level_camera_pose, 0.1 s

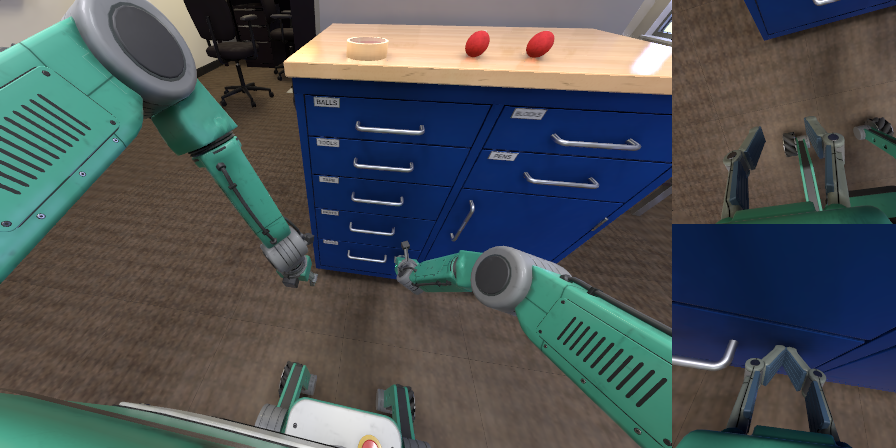R 262 752 504, 13 64 76, 99 0 -17, 0. L -99 586 320, 3 98 21, 99 0 -17, 50. Base. Camera 896, 0 74 68, 100 0 0
R566688376513564576599500483000 L475647330503598521599500483050 B500500500

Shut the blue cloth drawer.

R565687374
